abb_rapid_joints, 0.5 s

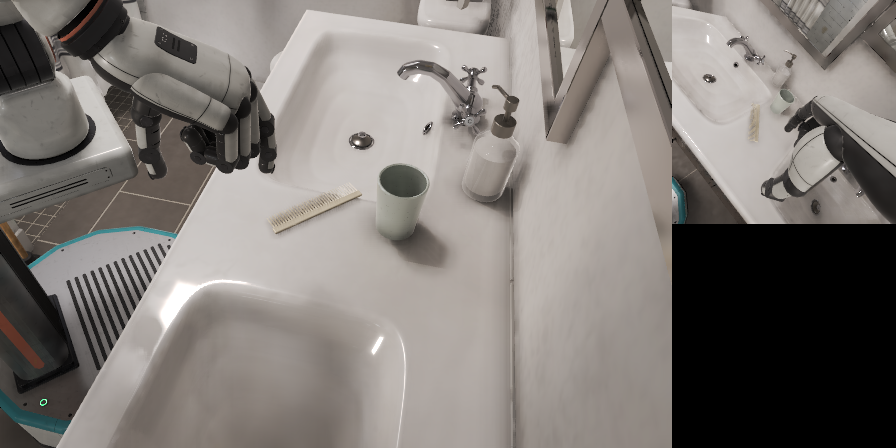R joints 85 -1 104 14 74 -93, 226 -470 171, -1 2 -100, 91 -42 -2, 74, tips 22 1 177, 21 130 178, 9 62 105, -14 57 94, -31 55 85. Torso joints 430. Camera 89 -934 588, 38 55 -75, 84 -53 4
MoveAbsJ [84.9,-1.1,103.8,14.4,74.4,-93.2], vmax, fine, tool0;
g_MoveTo 73.8;
Set_thumb [21.6,1.0,176.6];
Set_index [21.4,130.2,178.1];
Set_middle [8.5,62.0,105.4];
Set_ring [-14.2,56.8,94.3];
Set_little [-30.5,55.5,85.1];
Set_torso [430.0];

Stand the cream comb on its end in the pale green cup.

MoveAbsJ [71.9,-7.7,117.8,8.7,41.9,-42.5], vmax, fine, tool0;
g_MoveTo 44.6;
Set_thumb [21.6,21.0,174.6];
Set_index [21.4,109.6,172.1];
Set_middle [8.6,62.0,105.3];
Set_ring [-14.8,56.9,95.0];
Set_little [-29.7,55.1,85.6];
